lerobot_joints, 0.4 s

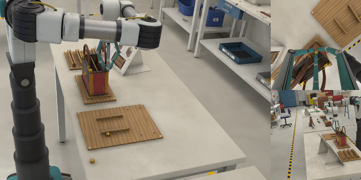R joints 86 23 -94 106 -96 86 75, 399 30 160, 0 0 -100, -99 -15 0, 12, tips 0 -12 198, 13 6 199, -10 6 199. Torso joints 479. Base. Camera -138 -1256 909, 41 75 -53, 90 -43 8
{"j1.pos": 86.0, "j2.pos": 23.1, "j3.pos": -94.1, "j4.pos": 106.0, "j5.pos": -95.6, "j6.pos": 85.6, "j7.pos": 74.9, "grip.pos": 7, "thumb_x.pos": 0.0, "thumb_y.pos": -11.5, "thumb_z.pos": 198.0, "index_x.pos": 13.0, "index_y.pos": 5.9, "index_z.pos": 198.9, "middle_x.pos": -10.4, "middle_y.pos": 6.1, "middle_z.pos": 198.8, "t1.pos": 479.4, "forward.pos": 0.0, "left.pos": 0.0, "turn_left.pos": 0.0}

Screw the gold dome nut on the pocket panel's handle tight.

{"j1.pos": 85.3, "j2.pos": 23.1, "j3.pos": -93.2, "j4.pos": 106.0, "j5.pos": -96.0, "j6.pos": 86.2, "j7.pos": 94.2, "grip.pos": 9, "thumb_x.pos": 0.0, "thumb_y.pos": -12.9, "thumb_z.pos": 198.1, "index_x.pos": 14.5, "index_y.pos": 7.0, "index_z.pos": 199.2, "middle_x.pos": -12.4, "middle_y.pos": 7.0, "middle_z.pos": 198.7, "t1.pos": 479.4, "forward.pos": 0.1, "left.pos": -0.1, "turn_left.pos": 0.0}
